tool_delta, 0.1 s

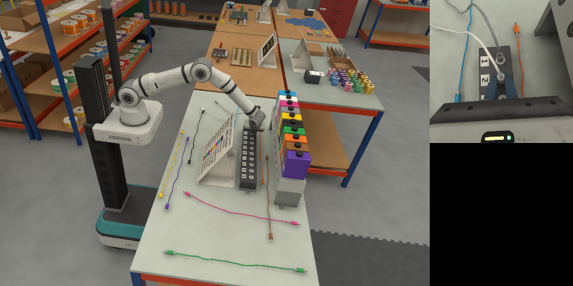R 289 986 1375, 7 81 58, 99 -1 -11, 13. Base. Camera 1066, 4 62 78, 100 -7 0

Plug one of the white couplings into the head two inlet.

R497499504500500500487 B500500500
